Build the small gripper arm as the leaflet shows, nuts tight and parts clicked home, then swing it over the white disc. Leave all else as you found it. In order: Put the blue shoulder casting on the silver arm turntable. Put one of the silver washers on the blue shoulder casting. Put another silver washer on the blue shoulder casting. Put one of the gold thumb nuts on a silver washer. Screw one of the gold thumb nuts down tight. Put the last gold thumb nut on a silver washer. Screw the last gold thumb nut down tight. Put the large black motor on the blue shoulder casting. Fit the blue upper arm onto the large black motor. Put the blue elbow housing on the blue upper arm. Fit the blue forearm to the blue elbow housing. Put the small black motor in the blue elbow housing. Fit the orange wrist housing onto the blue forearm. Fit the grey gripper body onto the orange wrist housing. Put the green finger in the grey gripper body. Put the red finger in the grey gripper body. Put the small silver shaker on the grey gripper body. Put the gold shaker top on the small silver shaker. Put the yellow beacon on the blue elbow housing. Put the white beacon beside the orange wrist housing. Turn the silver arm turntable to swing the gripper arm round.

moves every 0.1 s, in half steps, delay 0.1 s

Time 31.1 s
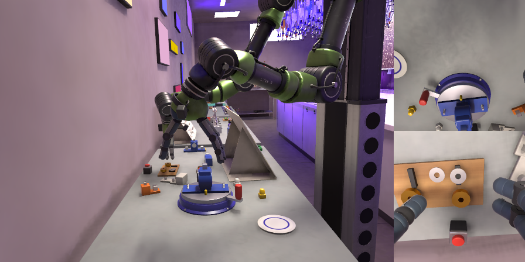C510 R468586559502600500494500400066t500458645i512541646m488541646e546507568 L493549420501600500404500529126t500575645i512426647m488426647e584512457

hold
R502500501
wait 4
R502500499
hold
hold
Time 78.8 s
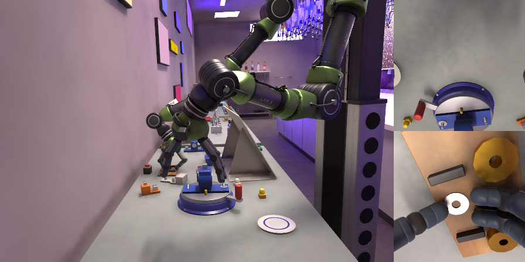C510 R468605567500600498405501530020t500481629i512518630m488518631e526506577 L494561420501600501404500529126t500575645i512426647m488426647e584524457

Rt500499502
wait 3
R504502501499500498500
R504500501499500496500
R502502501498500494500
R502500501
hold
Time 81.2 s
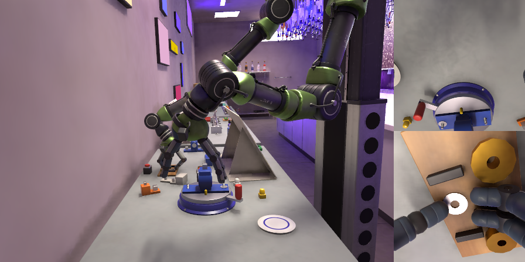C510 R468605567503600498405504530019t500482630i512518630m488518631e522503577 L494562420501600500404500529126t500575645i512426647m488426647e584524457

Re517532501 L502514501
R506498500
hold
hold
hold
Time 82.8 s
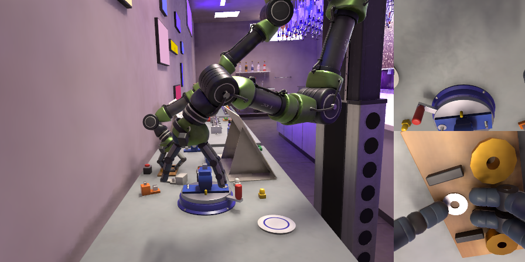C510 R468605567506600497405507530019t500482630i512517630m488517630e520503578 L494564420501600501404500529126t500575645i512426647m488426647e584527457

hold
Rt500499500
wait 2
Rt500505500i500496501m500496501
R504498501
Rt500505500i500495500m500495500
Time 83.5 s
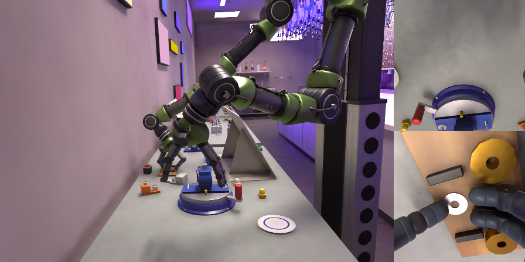C510 R468605567506600497405507530014t500484630i512515631m488515631e520503578 L494564420501600500404500529126t500575645i512426647m488426647e584527457

Rt500505500i500495500m500495500
Rt500505500i500498500m500495500
Rt500502499i500499499m500499499
Rt500504497i500497498m500497498
R506498500m500497497
R506498500
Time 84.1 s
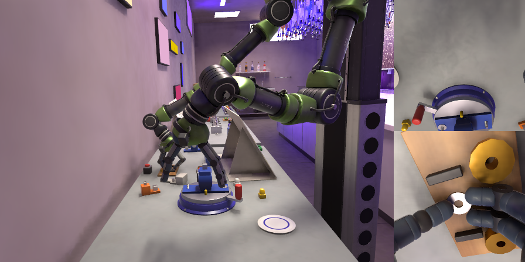C510 R468605567506600497405507530010t500486630i512513631m488513631e520503578 L494564420501600501404500529126t500575645i512426647m488426647e584527457

Rm500497498
hold
hold
hold
hold
R504492501e492486500 L501492502
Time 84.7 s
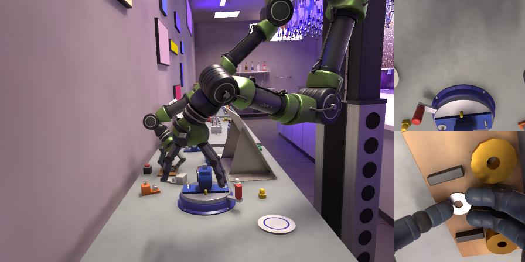C510 R468605567506600497405507530010t500486630i512513631m488513631e521504578 L494564420501600500404500529126t500575645i512426647m488426647e584527457

R504480501e492472500 L502478501e496480499
R504460501e496460499 L502460501e496462499
R504442501e506458500 L502444501e495450497
R506432500e513460500 L502436501e495444497
R506432500e511456501 L502436499e495442497
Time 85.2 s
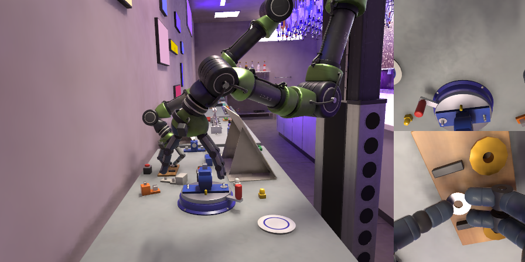C510 R468597567506600497405507530010t500486630i512513631m488513631e522499578 L493556421501600500404500529126t500575645i512426647m488426647e584520457

R506442500e494438500 L502444499e495442497
R504460501e475426499 L502462499e498452499
hold
hold
hold
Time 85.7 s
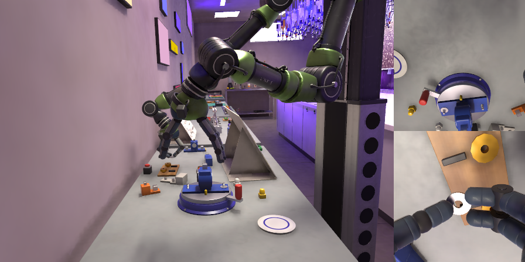C510 R468590567506600497405507530010t500486630i512513631m488513631e521489578 L493549420501600501404500529126t500575645i512426647m488426647e584512457

hold
hold
hold
R507494488501506502500
R508494472501512502500
R510498449501520504500
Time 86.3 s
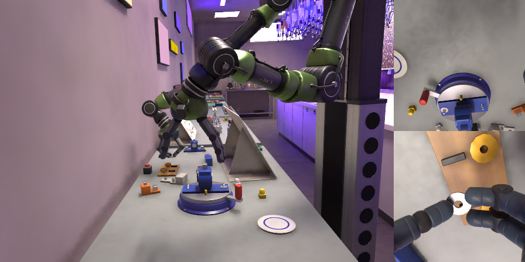C510 R468590566506600497405507531010t500486630i512513631m488513631e523491577 L493549420501600500404500529126t500575645i512426647m488426647e584512457

R508502429504526505500
R508502416504530505500
R507500412504534505500
R509498414502534506500
R512496415501534504500
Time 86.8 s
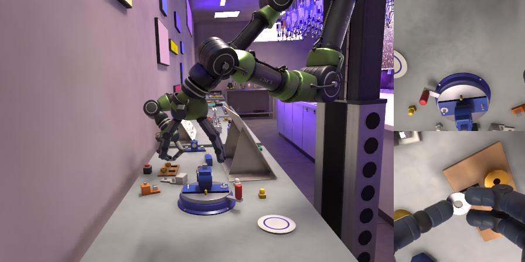C510 R469590551502600499413503549010t500486630i512513631m488513631e529496571 L493549420501600500404500529126t500575645i512426647m488426647e584512457

R516492414501534502500
R518490413501534502500
R520488413500532500500
R522488414500532500500
R522484414498532501500
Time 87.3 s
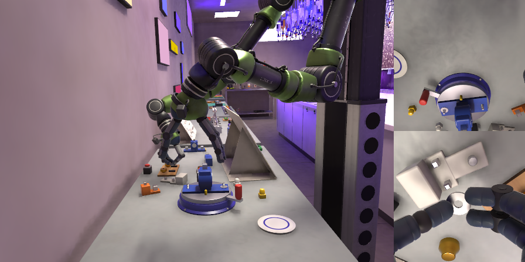C510 R471589533501600500427501568010t500486630i512513631m488513631e535500566 L493549420501600500404500529126t500575645i512426647m488426647e584512457

R524484413498534501500
R527484415498534501500
R527484415499534498500
R527484417499534498500
R528482419498534499500
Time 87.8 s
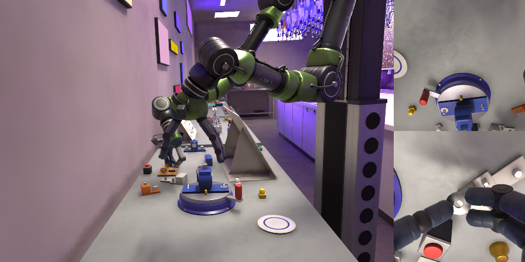C510 R476586515501600500445501584010t500486630i512513631m488513631e541503561 L493549420501600501404500529126t500575645i512426647m488426647e584512457

R530484418498534501500
R534486419496534501500
R535488421496534501500
R534488425494534502500
R533488429494534502500
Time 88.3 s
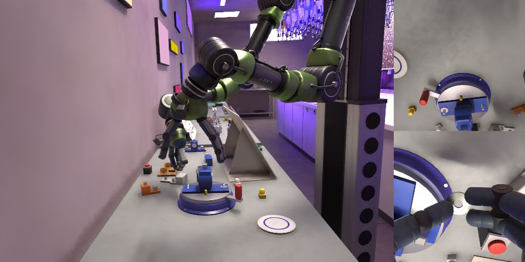C510 R481584498501600498467502594010t500486630i512513631m488513631e548505557 L493549420501600501404500529126t500575645i512426647m488426647e584512457

R532492432494532502500
R530502434494526502500
R527512438494516502500
R521524452496510501500
R512526469
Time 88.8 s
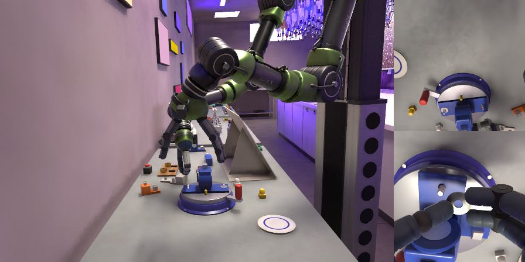C510 R487584484500600495485505599010t500486630i512513631m488513630e551506553 L494549420501600501404500529126t500575645i512426647m488426647e584512457

R506522486
Ri500496498m500498500
hold
hold
R503498503
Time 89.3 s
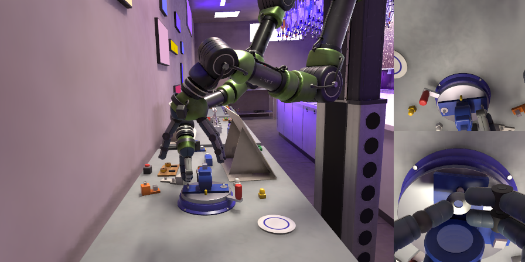C510 R488588481499600495487505599010t500486630i512513631m488513631e550505552 L493549420501600501404500529126t500575645i512426647m488426647e584512457

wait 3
R501498504
hold
hold
R501502504
R499504504
R499508504
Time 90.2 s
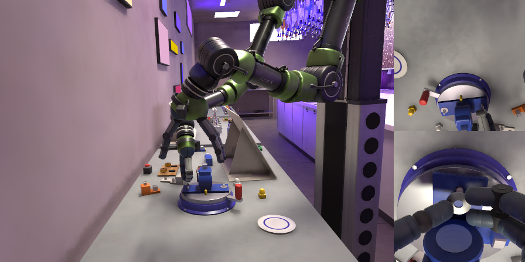C510 R488588481499600494487505599010t500486630i512513631m488513631e550505552 L493549420501600501404500529126t500575645i512426647m488426647e584512457

R499512504
hold
hold
R501500502
hold
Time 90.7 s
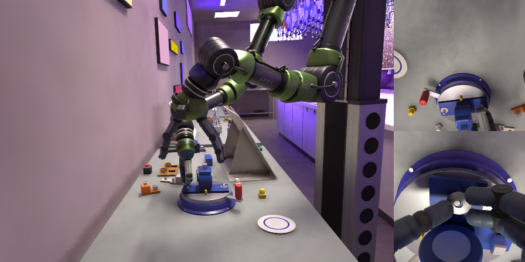C510 R488590482499600494487505599010t500486630i512513631m488513631e549504551 L494549420501600501404500529126t500575645i512426647m488426647e584512457

hold
hold
R502498501
R502498499
hold
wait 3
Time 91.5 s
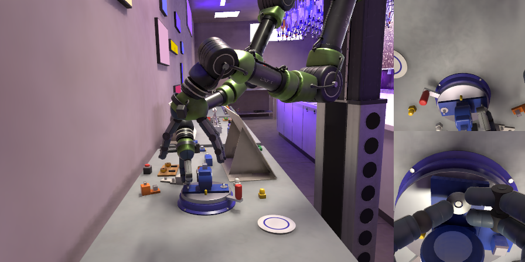C510 R488590481499600494487505599010t500486630i512513631m488513631e549504551 L494549420501600501404500529126t500575645i512426647m488426647e584512457

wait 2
R503500503
R503502503
R505504503
R502504501
R502506501i500497498m500497498
R502508501
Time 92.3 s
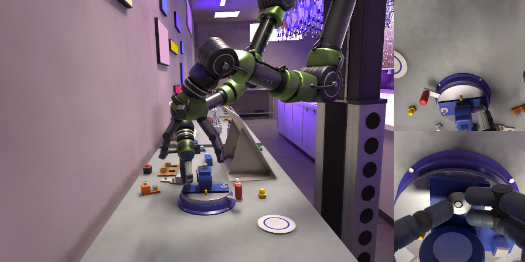C510 R488591481499600494487505599010t500486630i512513631m488513631e549504551 L494549420501600501404500529126t500575645i512426647m488426647e584512457

R503508503
R501508502
R501508504
R503506503
R503506503
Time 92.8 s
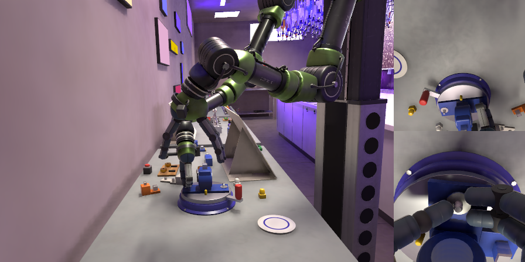C510 R488593481499600495487505599010t500486630i512513631m488513631e548503550 L493549420501600501404500529126t500575645i512426647m488426647e584512457

R503506503
R502508501
hold
R503498503
hold
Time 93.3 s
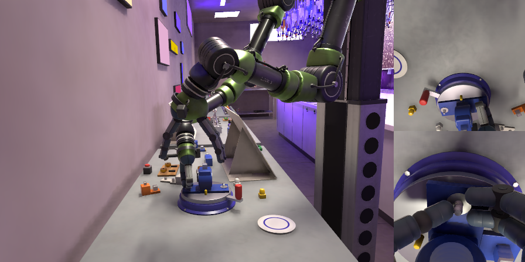C510 R488594481499600494487506599010t500486629i512514631m488513631e547502549 L494549420501600501404500529126t500575645i512426647m488426647e584511457

hold
hold
hold
hold
Rt500503499
Rt500501499i500499499m500499499
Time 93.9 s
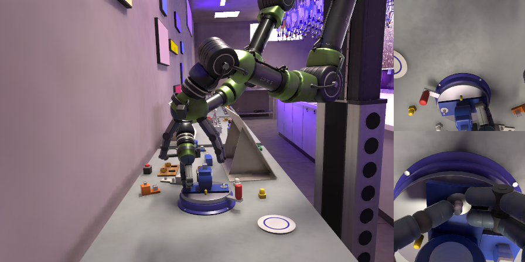C510 R488594481499600494487505599010t500486630i512513631m488513631e548503550 L493549420501600501404500529126t500575645i512426647m488426647e584512457

Rt500499500i500501500m500501500
Rt500498500i500502500m500502500
R501496502t500497500i500504500m500504500
R501496502t500495500i500505500m500505500
Rt500494500i500505500m500505500
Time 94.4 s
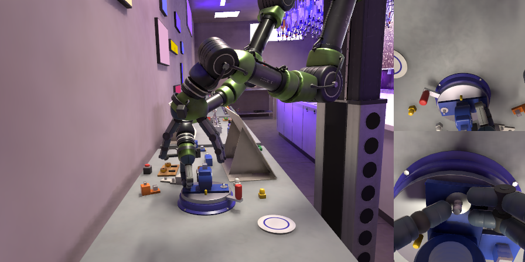C510 R488594481499600494487505599017t500483629i512517630m488516631e548503550 L494549420501600501404500529126t500575645i512426647m488426647e584512457

hold
hold
hold
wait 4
R501486502
R501472502
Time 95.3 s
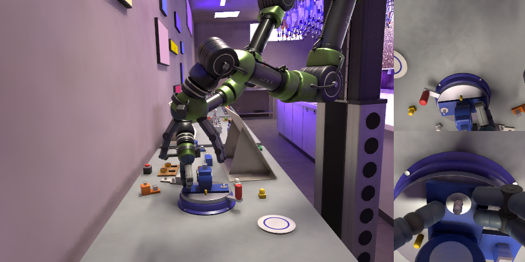C510 R488594481499600494487505599024t500479630i512520631m488520631e548503550 L493549420501600501404500529126t500575645i512426647m488426647e584512457

R502454501
R502444506
R494448521
R480458544502498499500
R459474573505498496500
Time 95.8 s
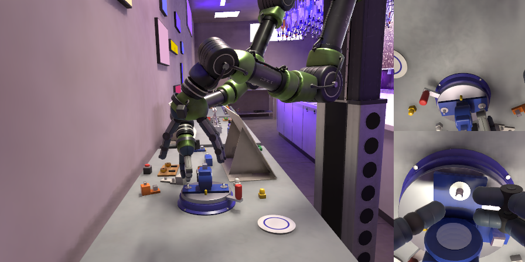C510 R488585482499600494487506599024t500479630i512520631m488520631e551505553 L494549420501600501404500529126t500575645i512426647m488426647e584512457

R442486593507498496500
R434496606509500495500
R435502611508502498500
R445506617506504498500
R455510622504506501500
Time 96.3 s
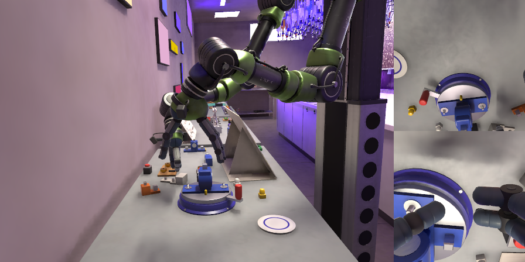C510 R477583499501600499486502599024t500479630i512520631m488520631e546505558 L493549420501600501404500529126t500575645i512426647m488426647e584512457

R461512627502506501500
R462512631501506504500
R463512632499508504500
R467510633499508504500
R468510631501510504500
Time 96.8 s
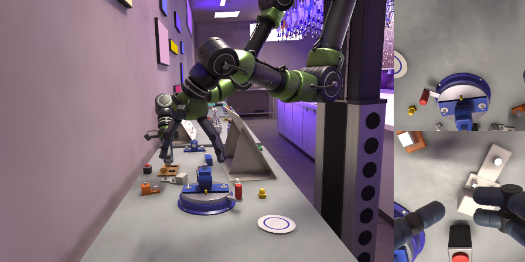C510 R467585528500600499491501600024t500479630i512520631m488520631e545507570 L494549420501600501404500529126t500575645i512426647m488426647e584512457

R469508626501508504500
R469506620501508504500
R471504611501506502500
R476502593502506499500
R480502573
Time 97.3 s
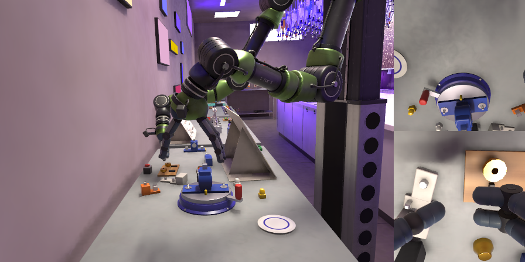C510 R461587551498600499496501600024t500479630i512520631m488520631e543506577 L493549420501600501404500529126t500575645i512426647m488426647e584512457

R489500545
hold
hold
hold
hold
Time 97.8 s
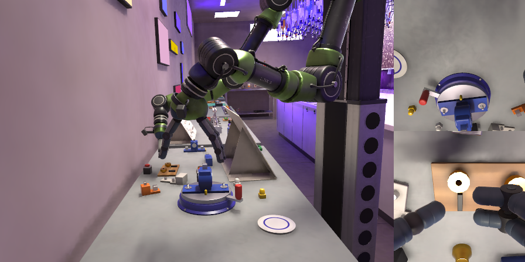C510 R458587560499600500498500600024t500479630i512520631m488520631e540505580 L493549420501600500404500529126t500575645i512426647m488426647e584512457

hold
hold
R502500499
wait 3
Rm500501500
R502498499t500494506i500506506m500507506
Rt500477516i500523515m500523515
Rt500458517i500542517m500541517
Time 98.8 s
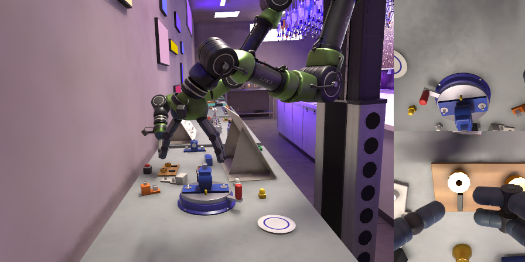C510 R458588560499600500498500600031t500475633i512523634m488523634e540505580 L493549420501600500404500529126t500575645i512426647m488426647e584512457

Rt500457510i500546509m500546509
hold
Rt500484498i500516498m500516498
hold
hold
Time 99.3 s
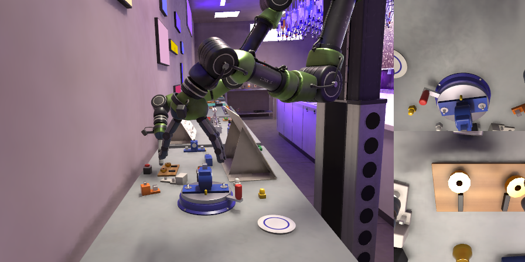C510 R458588560499600500498500600126t500428647i512572647m488572647e540505580 L493549420501600500404500529126t500575645i512426647m488426647e584512457

Rt500503500i500496500m500496500
R502502501t500512500i500488500m500488500
R504506501
R504508499t500510499i500489499m500490499
Rt500510499i500489499m500490499
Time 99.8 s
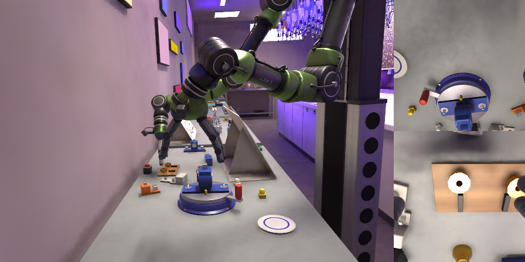C510 R458589560499600500498500600108t500437646i512561647m488561647e540505580 L493549420501600500404500529126t500575645i512426647m488426647e584512457

R502504499t500511500i500489500m500489500
R502506501498502501500t500511500i500488500m500488500
R502510501t500512500i500487500m500487500
R502514501t500511500i500488500m500488500
R502514501t500511500i500488500m500488500
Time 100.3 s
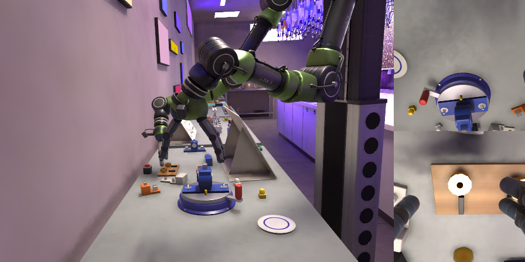C510 R458591560498600500499500600073t500454646i512543646m488544647e539504580 L493549420501600500404500529126t500575645i512426647m488426647e584512457

R502514499t500512500i500488500m500488500
R502512499t500512500i500488500m500488500
R504514499t500501500i500499500m500499500
R504514499t500505499i500496500m500496500
R504514499t500505500i500497500m500496500
